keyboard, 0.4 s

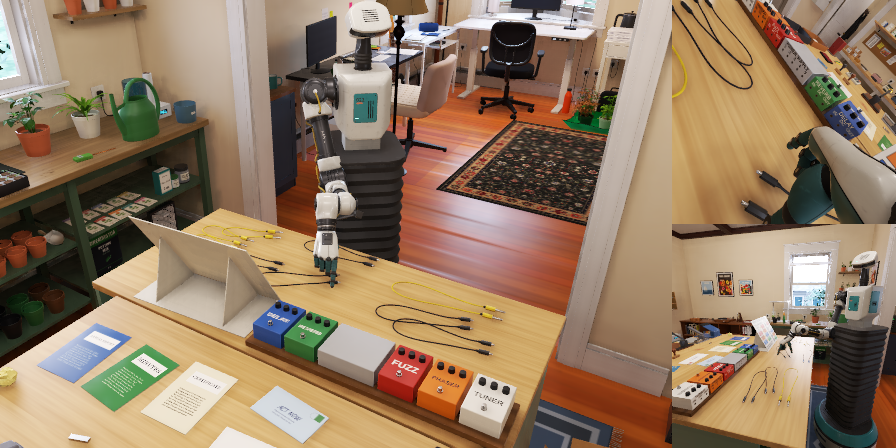R -14 1013 1527, 0 100 0, 2 0 -100, 72, tips 15 -12 123, 16 105 124, 7 44 74, -10 40 66, -22 39 60. Base. Camera 1051, 0 48 88, 100 0 0

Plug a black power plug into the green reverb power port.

> f4 x27 thumb 0 18 -2 index 0 -20 -5
